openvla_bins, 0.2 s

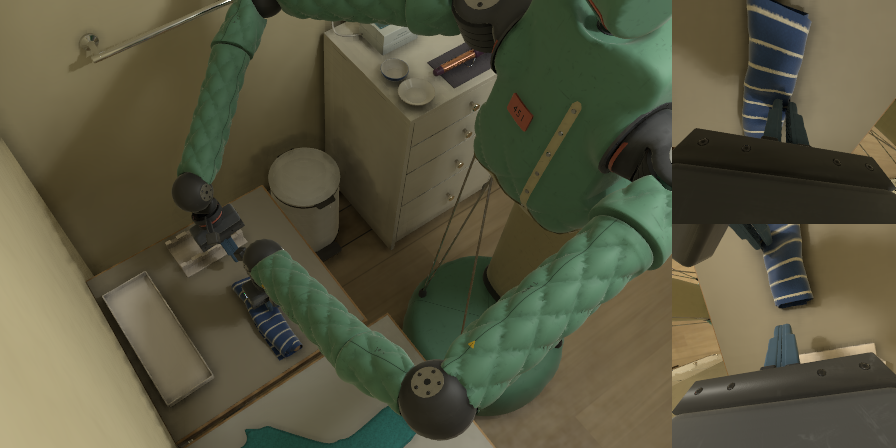R -236 74 1558, 36 69 63, -82 55 -14, 0. L -146 184 1525, 0 53 85, 84 -47 29, 7. Base. Camera 2224, 0 -53 -85

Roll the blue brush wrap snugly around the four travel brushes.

128 128 128 128 128 128 10 127 129 129 128 128 128 20 128 128 128
